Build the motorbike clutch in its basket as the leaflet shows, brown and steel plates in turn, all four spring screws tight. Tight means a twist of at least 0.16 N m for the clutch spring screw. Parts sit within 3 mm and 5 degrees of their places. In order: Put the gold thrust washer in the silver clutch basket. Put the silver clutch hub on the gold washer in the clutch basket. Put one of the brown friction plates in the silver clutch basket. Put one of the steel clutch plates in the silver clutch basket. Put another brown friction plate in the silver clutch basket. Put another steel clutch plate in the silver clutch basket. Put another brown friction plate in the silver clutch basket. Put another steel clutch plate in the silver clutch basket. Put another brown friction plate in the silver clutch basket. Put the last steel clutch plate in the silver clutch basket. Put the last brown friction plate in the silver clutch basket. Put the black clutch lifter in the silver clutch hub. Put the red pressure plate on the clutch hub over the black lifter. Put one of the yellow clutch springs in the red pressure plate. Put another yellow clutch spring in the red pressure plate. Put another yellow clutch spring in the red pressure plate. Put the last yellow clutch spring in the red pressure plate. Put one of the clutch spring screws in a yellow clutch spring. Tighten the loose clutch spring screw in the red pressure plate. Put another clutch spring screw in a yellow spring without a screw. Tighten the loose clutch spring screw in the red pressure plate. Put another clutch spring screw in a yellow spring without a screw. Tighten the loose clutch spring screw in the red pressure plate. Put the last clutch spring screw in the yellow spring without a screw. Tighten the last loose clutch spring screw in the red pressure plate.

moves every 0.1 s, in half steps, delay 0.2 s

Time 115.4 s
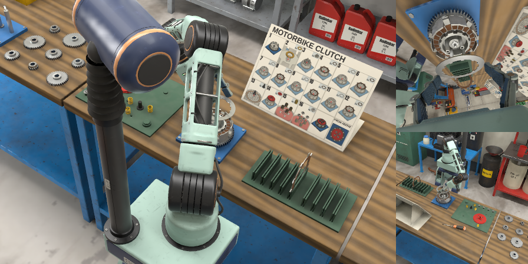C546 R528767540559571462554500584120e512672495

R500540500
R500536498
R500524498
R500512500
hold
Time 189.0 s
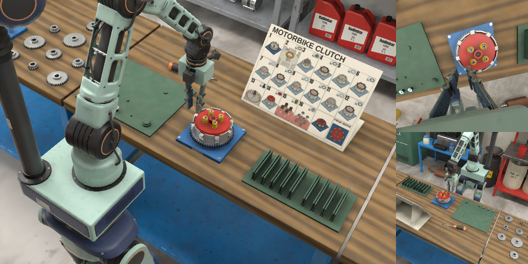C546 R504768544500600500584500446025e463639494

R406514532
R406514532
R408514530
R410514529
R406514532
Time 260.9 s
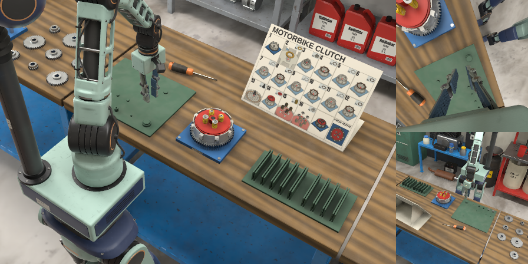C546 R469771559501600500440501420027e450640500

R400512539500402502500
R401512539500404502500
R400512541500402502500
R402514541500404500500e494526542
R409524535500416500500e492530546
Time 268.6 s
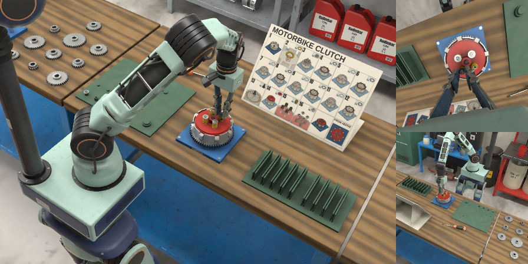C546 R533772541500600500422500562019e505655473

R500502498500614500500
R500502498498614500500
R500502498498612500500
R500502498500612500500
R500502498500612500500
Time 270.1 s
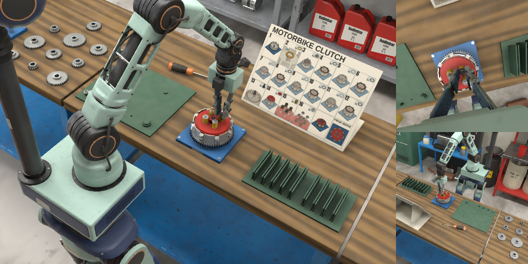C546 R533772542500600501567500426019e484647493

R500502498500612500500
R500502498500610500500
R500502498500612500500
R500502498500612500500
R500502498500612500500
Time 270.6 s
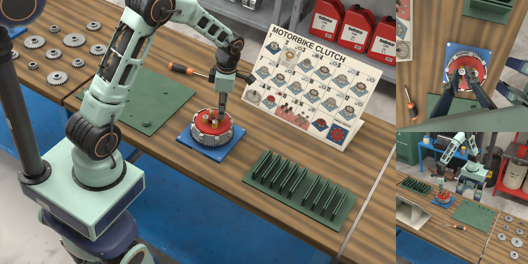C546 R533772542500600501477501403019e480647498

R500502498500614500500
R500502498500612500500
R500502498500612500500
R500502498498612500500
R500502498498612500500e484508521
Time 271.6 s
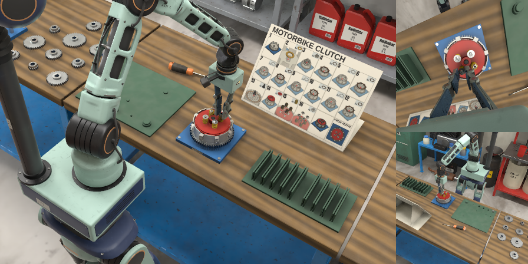C546 R533772542500600501427499569019e469650511

hold
R500500498500496500515
R500500498500484500506
R500500498498446500500
R500500502498408500500
R502500502500392500500
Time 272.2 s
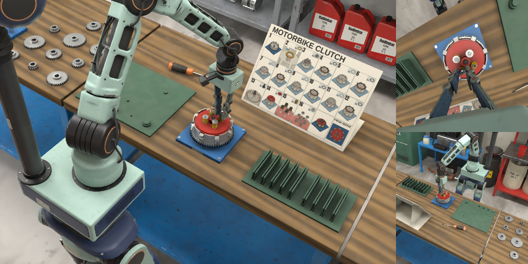C546 R533772541500600501425499566024e469650510

R502500500500388500500
R500500500500388500500
R498500500500388500500
R498500500500388500500
R500500500500388502500
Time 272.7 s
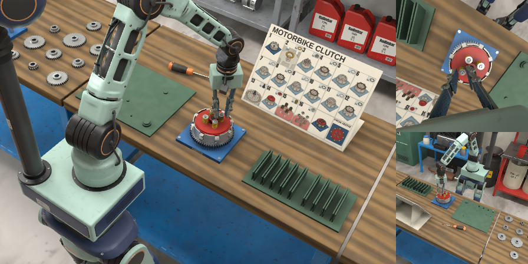C546 R533772541500600500403500475025e474648505

R500500500500390502500
R500500500500388500500
R500500500500390500500
R500500500500388502500
R500500500500390502500
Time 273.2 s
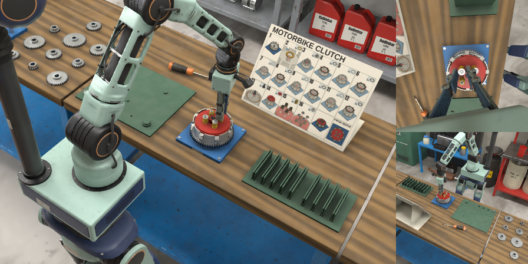C546 R533772541500600500475500403025e479647499

R500502500500388500500
R500500500500388500500
R500500500500388500500
R500500500500388500500
R500500500500388500500e525504473
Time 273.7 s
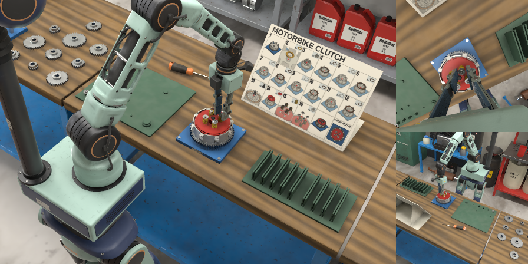C546 R533772541500600500573500431025e485647493

R500500500500388500500
R500500500500388502500
R498502500500388502500
R500502500500388500500
R500500500500390500500
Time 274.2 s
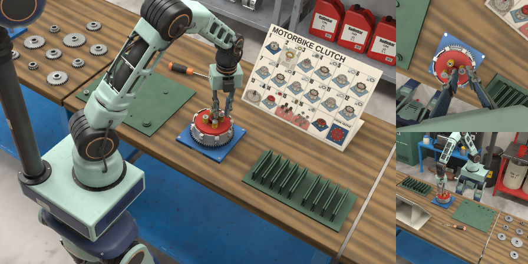C546 R533772541500600500595500530025e491648487

R500500500500388500500
R500500500500388500500
R500500500500390500500
R500500500500388500500
R500500500502386502500
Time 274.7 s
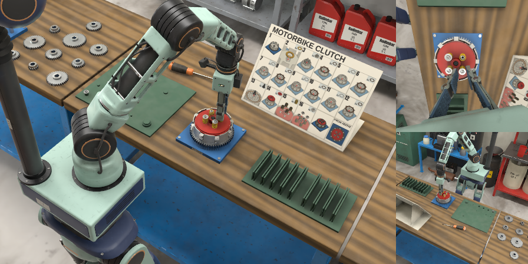C546 R533772541500600500520500598025e497650481

R500500500500390502500
R500502500500396500500
R500502502502434500500
R500500500
R500500500500498500500
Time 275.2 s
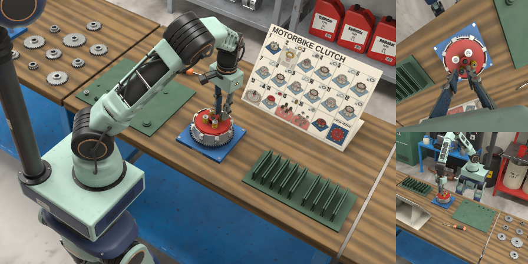C546 R533772541500600500425500567025e504655474

R500500500
R500500500500502500475
R500500500500504500500
R500500500500514500500
R500500500500552500500
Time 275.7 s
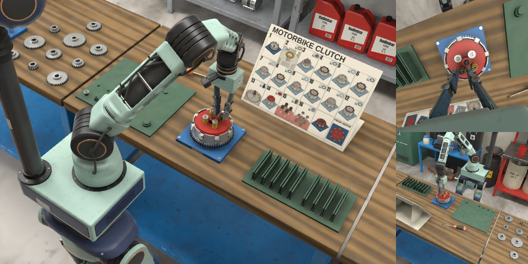C546 R533772541500600500419500559024e505655473

R500500500500592500500
R500500500500610500500
R500500500500610500500
R500500500498612500500
R500500500498612500500
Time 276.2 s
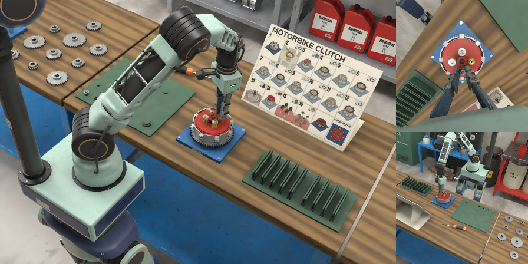C546 R533772541500600501466499594018e500652477

R500500498500612500500
R500500498500612500500
R500500498498612500500e484494521
R500500498498612500500
R500500498498610500500
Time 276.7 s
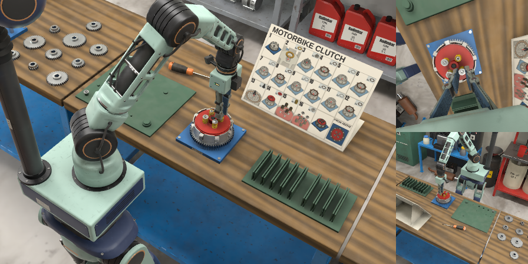C546 R533772542500600501566499575018e493649484

R500500498498612500500
R500500498500612500500
R500500498500612500500
R500500498500612502500
R500500498500612502500
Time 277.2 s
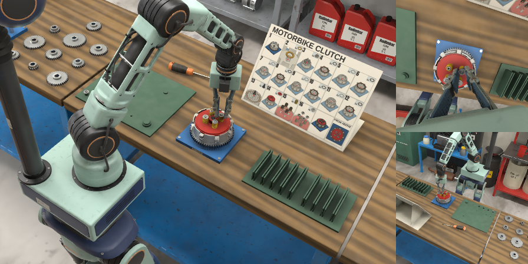C546 R533773542501600501598500479018e488647490

R500500498498612500500
R500500498498612500500
R500500498500612500500
R500500498500614500500
R500500498500612500500
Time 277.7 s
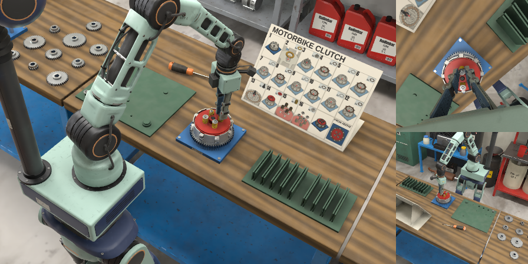C546 R533773542500600500519500402018e481647497

R500500498500612500500
R500498498500612500500
R500498500498612500500e483504517
R500498500498612500500
R500498500500612500500
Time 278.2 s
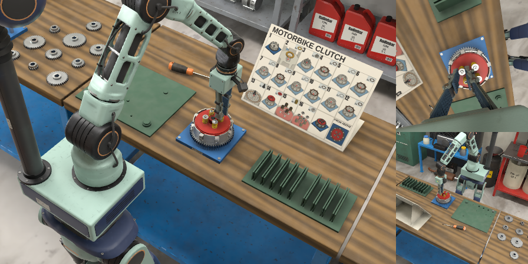C546 R533773542500600501431501428018e477647502

R500498500500612500500
R500498500500614500500
R500498500500614500500
R500498500500604500500
R500498500500564500500
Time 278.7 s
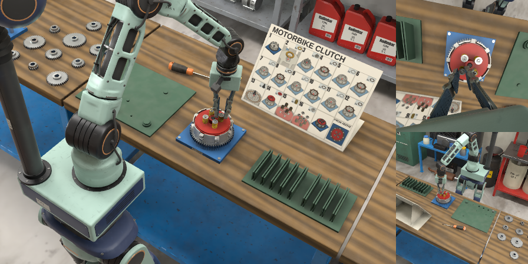C546 R533773542500600501407500537019e470650509

hold
hold
R502498500500500500500
R502498500500500500515
R502498500500496500506
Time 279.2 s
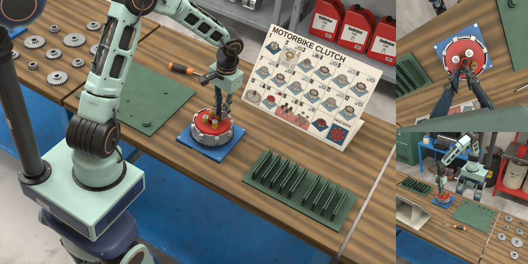C546 R533773542500600501428499569019e469650511

R500498498500484500500
R498502498500448500500
R498502500500408500500
R500500500500390500500
R500500500500388500500
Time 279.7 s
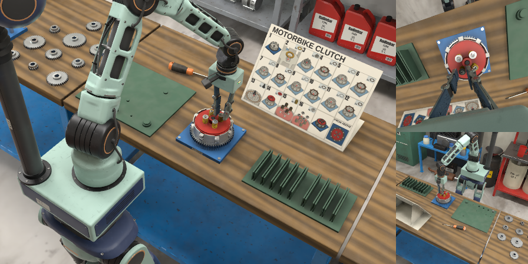C546 R533773541500600500412500547025e470650510

R500500500500390500500
R500500500500388500500
R500500500500388500500
R500500500500388500500
R500500500500390500500
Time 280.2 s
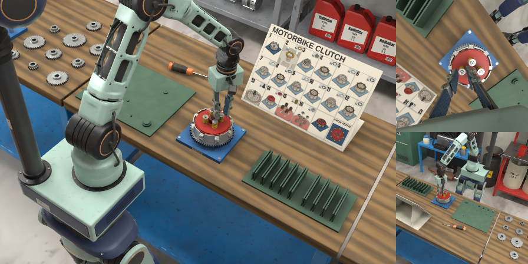C546 R533773541500600500417500445025e475648504

R500500500500390500500
R500500500500390502500
R500500500500390502500
R500500500500390500500
R500500500500388500500
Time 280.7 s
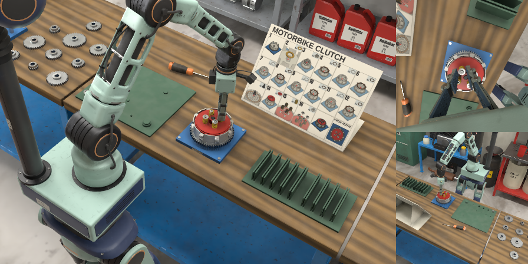C546 R533773541500600500507500400025e480647498

R500500500500388500500
R500500500500390500500e523502473
R498500500500390500500
R500500500500390500500
R500500500500388500500
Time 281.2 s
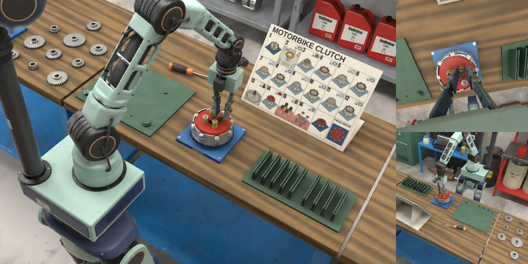C546 R533773541500600500591500458025e486647492

R500500500500388500500
R500502500500388500500
R500502500500390500500
R500500500500390500500
R500500500500390500500
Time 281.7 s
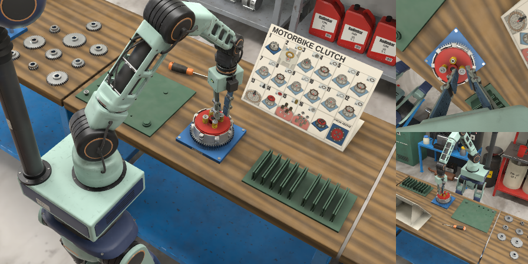C546 R533773541501600500580499560025e492648486

R500500500500390500500
R500500500500390500500
R500500500500390500500
R500500500500388500500
R500500500500388500500
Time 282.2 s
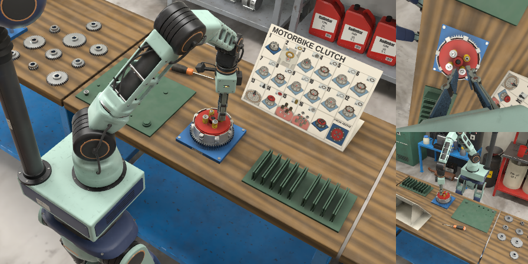C546 R533773541500600500488500599025e498651479

R500502500500398500500
R500500500500436500500
R500500500
hold
R500500500500500502500
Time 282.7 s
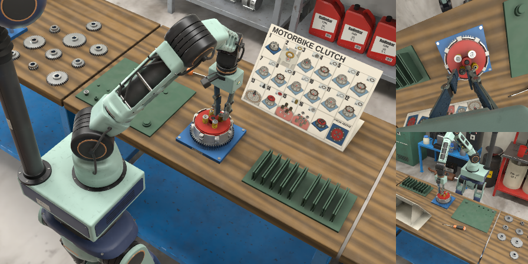C546 R533773541501600500419500559025e504655473

R500500500
R500500500500500500500
R498500500500502500476
R500500500500504500500
R500500500500514500500e502500500
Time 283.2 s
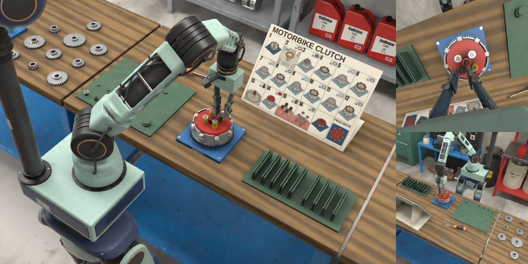C546 R533773541500600500419500559025e505655473

R500500500500552500500
R500502500500592500500
R500500500500608500500
R500500500498610500500
R500500500498612500500
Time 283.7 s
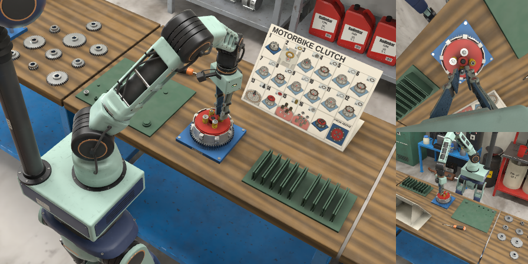C546 R533773541500600501466499594019e501652476

R500500500500612500500
R500500498500614498500
R500500498498612500500
R502500498498610500500
R500500498498612500500
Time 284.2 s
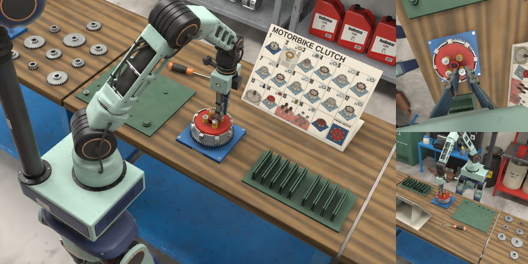C546 R533773542500600501558499582019e495649482

R500500498498612500500
R500500498498612500500
R500500498498610500500
R500500498498612500500
R500500498500614500500
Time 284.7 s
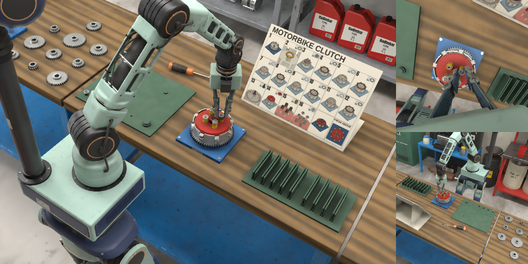C546 R533773542500600501599500490019e489647489

R500500498500612500500
R500500498500612502500
R500500498500610502500e486500515
R500500498500612500500
R498500498500612500500
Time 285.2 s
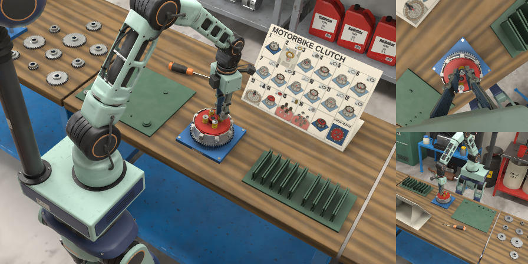C546 R533773542500600501539501408019e483647495

R498500498500610500500
R500500500500610500500
R500500500500610500500
R500500500500612500500
R500500500500614500500
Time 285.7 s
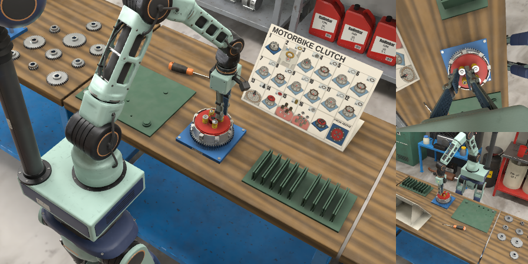C546 R533773542500600500439500421019e478647501

R500500500500612500500
R500500500500612500500
R500500500500612498500e481506520
R500500500500614498500
R500500500500604500500
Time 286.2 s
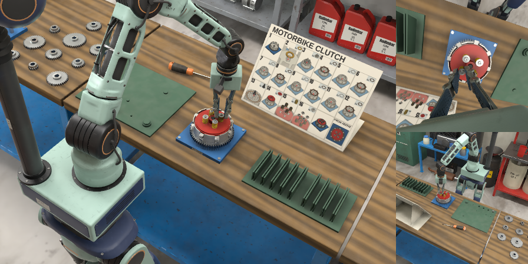C546 R533773542500600501401500515019e473649507

R500500500500564500500
hold
hold
hold
R500500500500496500515
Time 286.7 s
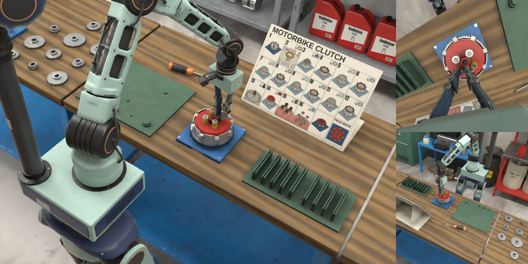C546 R533773542500600501428499569019e469650511

R500500500500486500506
R500500500500448500500
R500500500500408500500
R502498500500392500500
R500500500500390500500
R500500500500388500500
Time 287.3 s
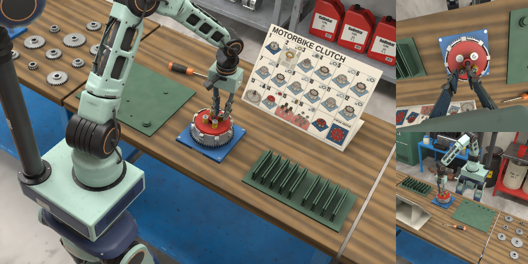C546 R533773542500600500407500537025e471649509

R500500500500388500500
R500500500500390500500
R500500500500390500500
R500500500500388500500
R500500500500390500500
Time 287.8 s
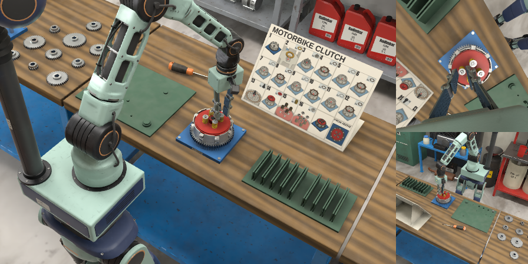C546 R533773542500600500430500429025e477648501

R500500500500388502500
R500500500500390502500
R500500500500390500500
R498500500500388500500
R500500500500390500500
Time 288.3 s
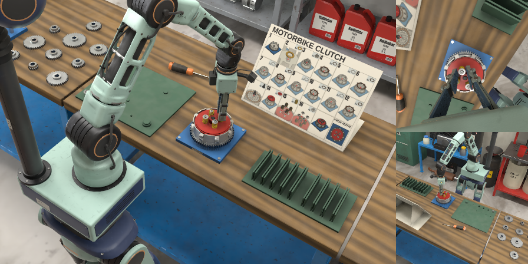C546 R533773542500600500528500404025e483647496

R500500500500388500500
R500500500500388500500
R500500498500388500500
R500502498500390500500e527506472
R500502500500390500500
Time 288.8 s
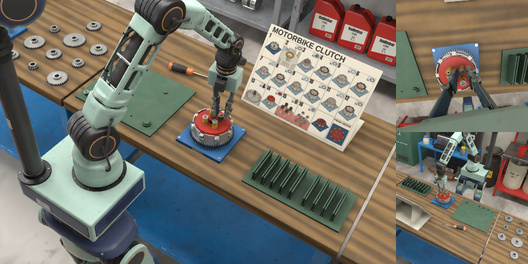C546 R533773542500600500595500468025e487647491

R500500500500386500500
R500500502500390500500
R500500500500388500500
R500500500500388500500
R500500500500388500500
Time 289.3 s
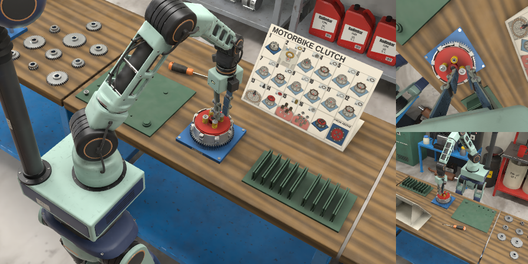C546 R533773541500600500574499567025e493649484

R500500500500388500500
R500500500500388500500
R500500500500390500500
R500502500500388500500
R500502500500396500500
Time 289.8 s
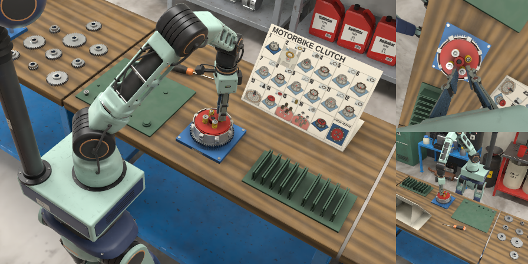C546 R533773541500600500477500597025e500652478

R500500500500436502500
R500498500500480500500
R500500500500496500500
hold
hold
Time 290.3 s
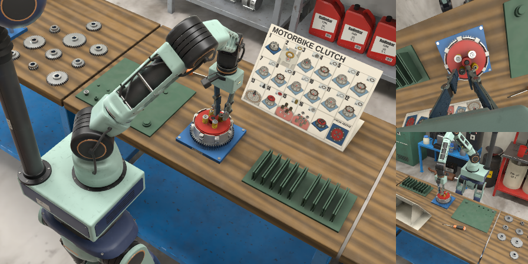C546 R533773541500600500419500559025e505655473

R500500500500506500475
R500500500500516500500
R500500500500554500500
R500500500500592500500
R500500500500610500500
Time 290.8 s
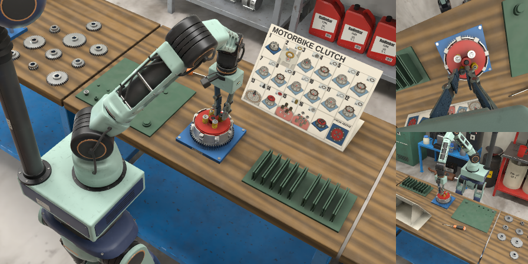C546 R533773541500600500422500563020e505655473

R500500500500614500500
R500500500500614500500
R500500500498612500500
R500500500498614500500
R500500498500612500500
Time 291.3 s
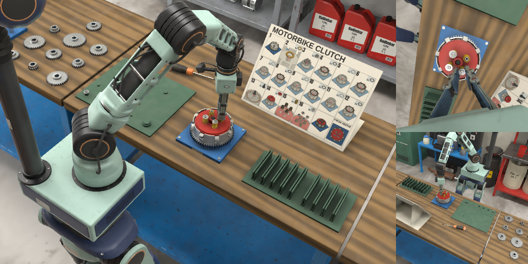C546 R533773541500600501510499599019e498651480

R500500498500614500500
R500500498498614500500
R500500498498612500500e484496521
R500500498498614500500
R500500498498614500500
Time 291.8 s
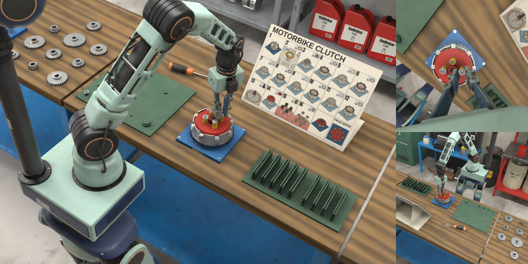C546 R533773542500600501593500538019e491648487

R500500498498612500500
R500500498500612500500
R500500498500614500500
R500500498500614500500
R500500498500612500500
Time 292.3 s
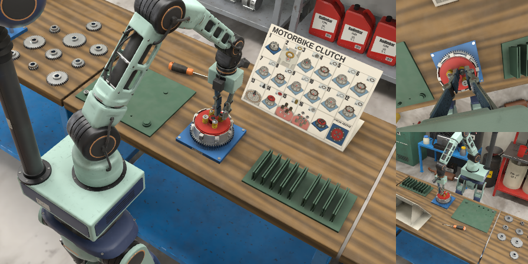C546 R533773542500600501577500436019e485647493

R498500498500612500500
R498500498500614500500
R498500498500614500500
R500500500500614500500
R500500500500612500500
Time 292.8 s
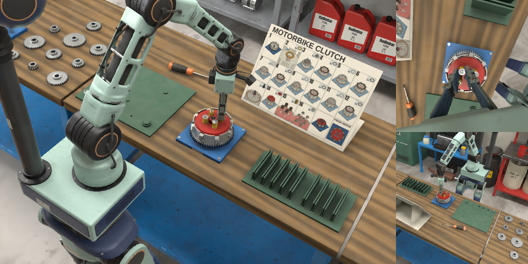C546 R533773542501600501479501402019e480647499

R500500500500612500500e485504517
R498500500500614500500
R498500500500612500500
R500500500500600500500
R500500500500586500500
